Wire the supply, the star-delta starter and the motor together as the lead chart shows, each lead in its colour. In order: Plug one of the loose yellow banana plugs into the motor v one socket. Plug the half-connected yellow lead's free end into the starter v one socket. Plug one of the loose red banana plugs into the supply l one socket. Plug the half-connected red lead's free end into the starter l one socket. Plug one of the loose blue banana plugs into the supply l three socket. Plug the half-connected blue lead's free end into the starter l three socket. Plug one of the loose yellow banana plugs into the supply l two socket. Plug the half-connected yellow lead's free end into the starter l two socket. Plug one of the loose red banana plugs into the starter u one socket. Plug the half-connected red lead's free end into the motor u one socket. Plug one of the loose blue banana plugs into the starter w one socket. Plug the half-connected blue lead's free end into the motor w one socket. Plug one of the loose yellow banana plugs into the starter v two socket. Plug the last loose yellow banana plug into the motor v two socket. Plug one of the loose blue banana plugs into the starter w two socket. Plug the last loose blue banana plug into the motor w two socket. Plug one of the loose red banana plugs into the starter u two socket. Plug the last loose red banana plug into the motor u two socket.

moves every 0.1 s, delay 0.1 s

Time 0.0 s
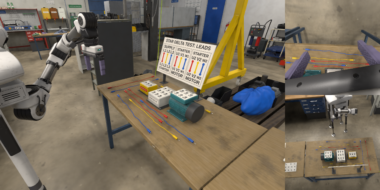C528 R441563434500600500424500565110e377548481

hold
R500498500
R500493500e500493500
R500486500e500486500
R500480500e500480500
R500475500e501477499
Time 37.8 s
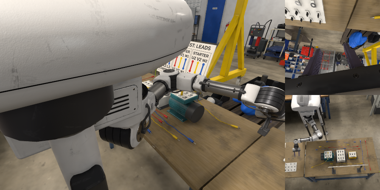C528 R636597375565569532431536563050e528571413

R498521533474482503500e486524504
R498521533474482503500e487522503
R498521532474483503500
R499519531474483503500
R499518529474483503500
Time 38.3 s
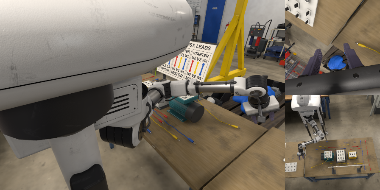C528 R635608392553584515415550518050e522582414

R500517529474482503500
R500516531474482503500
R499516532474483503500e498513497
R498516533474483503500e498511497
R498516533474482502500e501510497
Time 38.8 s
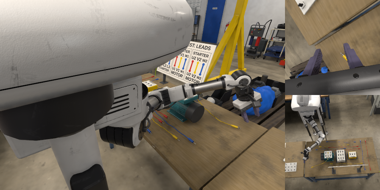C528 R635616407547588490414542470050e521591412

R500516532474482502500
R502516532475483503500
R503518531476484503500
R503519529478485502500
R501523523482487502500
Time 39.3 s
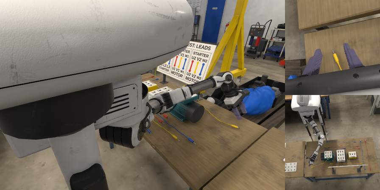C528 R636625424549580466428515432050e526594409

R500524517486490502500
R499524510492494501500
R499520506496497500500
R500516502
R501510501
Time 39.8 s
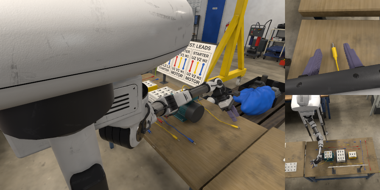C528 R635636430552574458437500422050e529596406

R500506501
hold
R500500500
hold
hold
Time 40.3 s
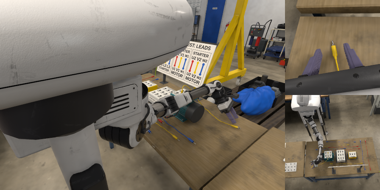C528 R636638430552574458437500422050e529596406

R501501499500499500473
R501504499
R502509498
R503513498
R503515498499499500500
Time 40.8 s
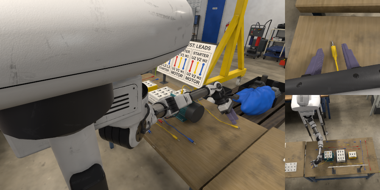C528 R636641429552574459438500422028e530598405

R502516498
R501514498
R501511498
R501507500
R500505500
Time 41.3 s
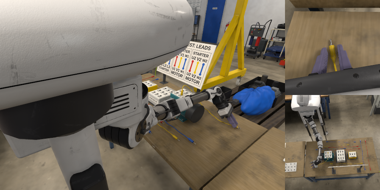C528 R637647429553574458438500421023e531600403

R500502500
hold
hold
R500500500500500500477
hold
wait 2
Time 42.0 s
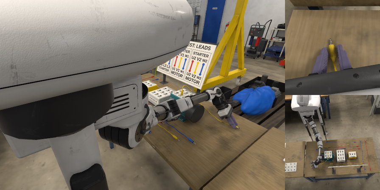C528 R637648429553574458438500421017e531600403

hold
hold
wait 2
R501498500
R501496500
R500490500e498495505
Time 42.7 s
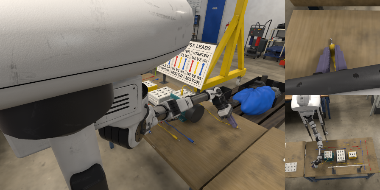C528 R637647429553574458438500421012e531600403

R499484501
R498476504502501500500
R496470507503503500500
R492465515507506500500
R486464525511509499500
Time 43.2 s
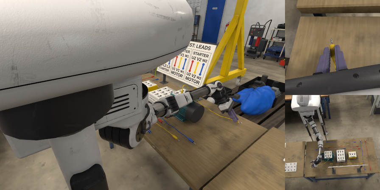C528 R636635432551576460435504424012e530594406

R478465536516513498500
R471468544519517498500
R468470549522519498500e493467513
R467472553523520498500e493466510
R464474554524520498500e489472510
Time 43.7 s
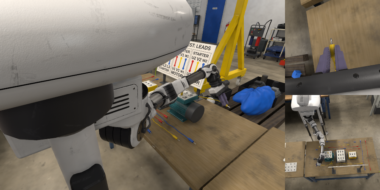C528 R622619454545585474418528451012e526579412

R461476552524520498500e482478511
R458478551525520498500
R457479549525520497500
R455480547524520497500
R454479546524520498500
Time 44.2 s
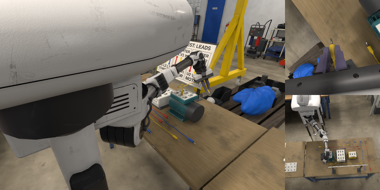C528 R601608479544590496410544498012e513572418

R451481544524520498500e461495511
R449485542524520498500e455498509
R444489541523520497500
R442492539523520497500
R440497534523519497500
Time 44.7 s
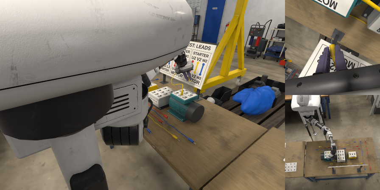C528 R575600501550585516420539546012e492573422

R440502527524519498500
R439504520523519498500
R441505513522519498500e448524488
R447510503520518498500e450528483
R456516496519516498500e457532481
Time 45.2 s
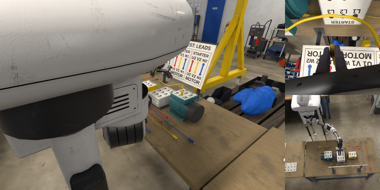C528 R545602510561574529442516580012e466585418

R470523493514512498500e470532481
R481525495510509499500e482526485
R494526498506506499500e495520491
R502525502503503500500e503513496
R507520503501501500500
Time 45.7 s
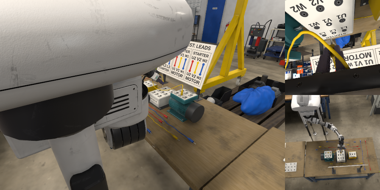C528 R537614508567567532455503589012e458597411

R506516502
R503510501
R501506501
hold
hold
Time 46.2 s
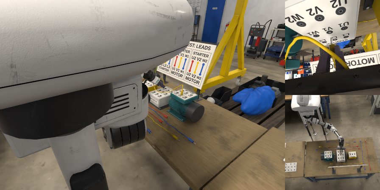C528 R538619509567567532455503589012e459599411

hold
R500501499
R499503499
R499505499
R499505499
R500505498
R500504499
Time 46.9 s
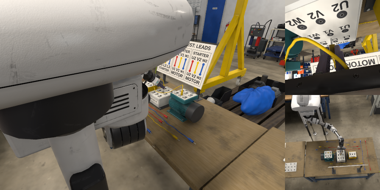C528 R538621509567567532455503589012e459601410

R500504499
R500505500
R500506500
R500506500
R500507500
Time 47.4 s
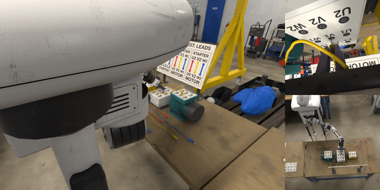C528 R538623508567567532455503589012e459602410

R500508500
R500508500
R500508500
R500508500
R500508500
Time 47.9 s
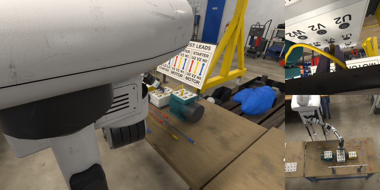C528 R538626509567566532455503589012e460603410

R500510500
R500512500
R500513500
R500512500
hold
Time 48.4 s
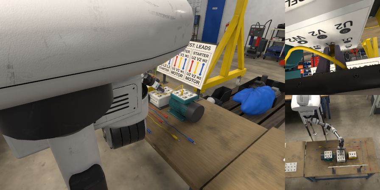C528 R538627509568566533455502589012e460604409

R500510500
R501508500
R501506500
R501504499
R501502499
R501500499e499496502
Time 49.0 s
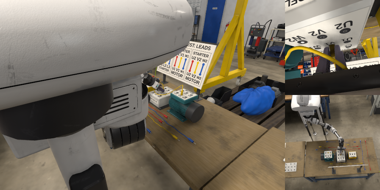C528 R538627509567566533455502589012e460604409

Re498495502
hold
hold
hold
R500500499500500500515
R500500499500500500509
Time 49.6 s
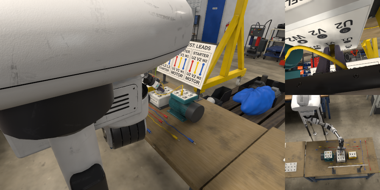C528 R538627509567567533454502589012e459603409

hold
hold
R499499500
R497496500
R495492498
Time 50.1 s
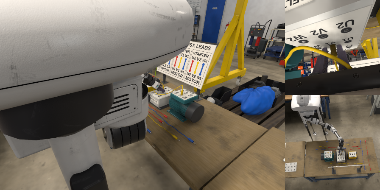C528 R538627508567567533455502589021e459603409

R491485496
R486478493
R480471490
R476466487
R474462487e478488495
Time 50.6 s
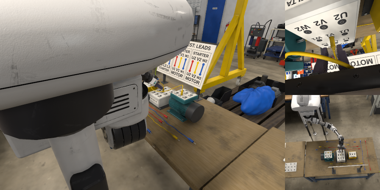C528 R531617505567567533454502589021e452601407

R475460493e482482499
R478462505e491476506
R482465519
R486469535
R490473545
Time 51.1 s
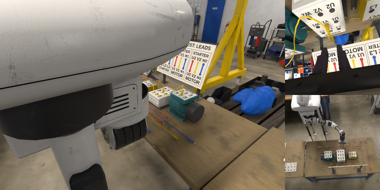C528 R520598507567567533454502589021e450589411

R494478547
R497483541
R498488529
R498492518
hold
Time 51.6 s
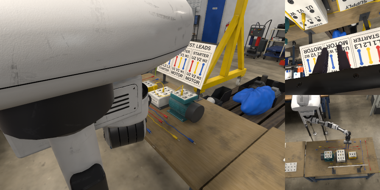C528 R517589526567567532455503589021e468569421

R500499503
R500501501
hold
hold
B500501500
R500500500 B500504500
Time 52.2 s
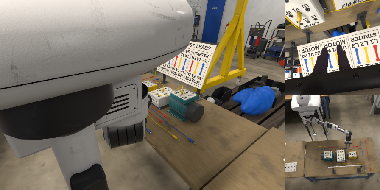C528 R517588528567567533455502589021e469569421

B500507500
B501510500
B501512500
B501515500
B501518500
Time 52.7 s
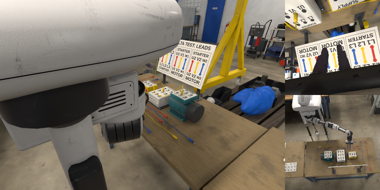C528 R515588532567567533454502589021e466569425

B501521501
B501524501
B502526501
B502529500
B502531500
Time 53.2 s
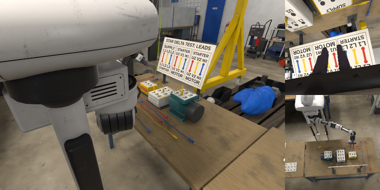C528 R508588543567567533454502589021e460569436

B502533500
B502535501
B502538501
B502540500
B503541500
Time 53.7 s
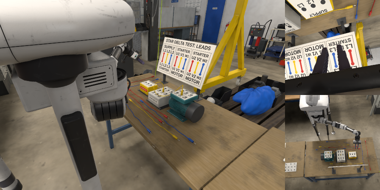C528 R498588559567567533454502589021e451569452

B503543500
B503544501
B502546501
B502547501
B503548500
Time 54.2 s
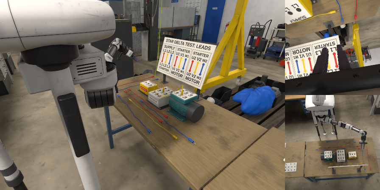C528 R487588579567567533454502589021e439569472

B503548500
B503548501
B503549501
B503549501
B503550501
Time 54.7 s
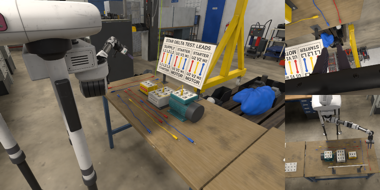C528 R474588600567567533454502589021e427569493

B503549501
B503549500
B503548500
B503548501
B503547501
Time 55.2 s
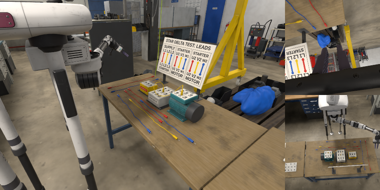C528 R461588622567567533454502589021e414569515

B502546501
B502544500
B502542500
B503541500
B503540501
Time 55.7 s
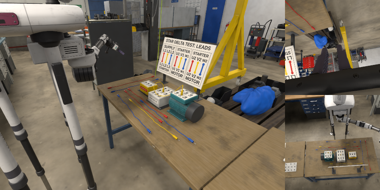C528 R450588641567567533453502588021e403569534

B502538501
B502536501
B502533500
B502531500
B502528500
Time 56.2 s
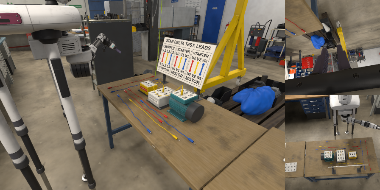C528 R440588657566567533453502588021e393569549

B501526501
B501524501
B501521500
B501518500
B501515500
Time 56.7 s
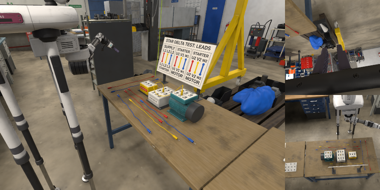C528 R434588667566567533453502588021e387569559

B501512500
B501509500
B500506500
B500504500
hold
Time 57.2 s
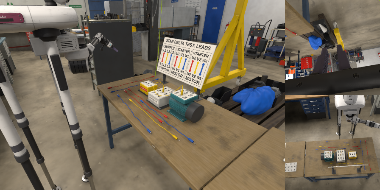C528 R432588670566567533453502588021e385569563

hold
hold
hold
hold
R503501499498498499529
R508503498496496498500
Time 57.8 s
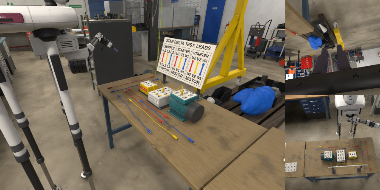C528 R432588670566567534453502588021e385569563

R513506495492492497500
R518508494488489495500
R524511492484484493500
R530512491481481492500
R534515489479480491500
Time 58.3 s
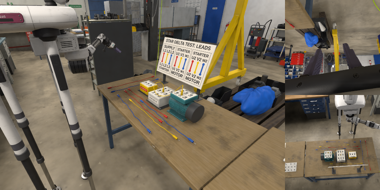C528 R441592668565568533438523575050e385575562

R535516488478479490500
R536517487478478490500
R535515487478478490500e506512500
R535514487478479490500e507509500
R534514487478479490500
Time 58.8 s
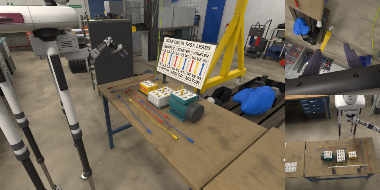C528 R458600661565570531424556533050e388582562

R534516486478478490500
R535517485477478490500
R535515485477478490500
R536513485478479490500
R536513486478478491500
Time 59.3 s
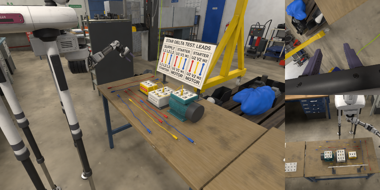C528 R476607654565570528433571479050e394589561

R536513487478478490500
R537513488478478490500e517506499
R536514488478479490500
R536515488478479490500
R536516488478478490500
